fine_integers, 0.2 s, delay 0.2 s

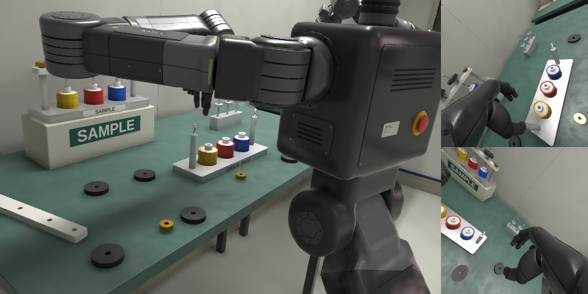R 393 -256 1131, 0 -1 -100, 94 33 0, 48, tips 15 15 125, 24 78 126, 7 79 125, -10 40 66, -22 40 59. L 372 105 1038, 2 1 -100, -93 38 -2, 55, tips 15 -12 124, 24 -82 125, 6 -82 125, -10 -40 66, -21 -39 59. Base. Camera -389 634 1272, 74 -58 -35, -59 -80 9
39285,-25628,113130,18107,25593,-34,4843,1497,1501,12451,2383,7836,12570,650,7852,12544,-989,4020,6590,-2152,3951,5946,37238,10509,103835,-17385,25902,-118,5494,1489,-1187,12394,2389,-8195,12534,608,-8167,12508,-985,-3975,6610,-2125,-3858,5907,0,0,0

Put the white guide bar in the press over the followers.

39247,-25466,113238,18097,25577,-33,4871,1503,1495,12452,2378,7885,12571,647,7856,12540,-989,4025,6528,-2118,3945,5882,36826,19380,103902,-15471,27147,-56,5494,1494,-1193,12396,2386,-8211,12535,604,-8171,12504,-984,-3974,6618,-2094,-3856,5851,1,-20,-5
